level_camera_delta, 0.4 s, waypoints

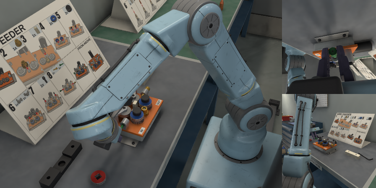R -82 637 548, 21 86 47, -91 0 41, 14. Camera 698, -2 66 75, 100 3 0

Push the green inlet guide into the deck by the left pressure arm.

R504500509501501499486
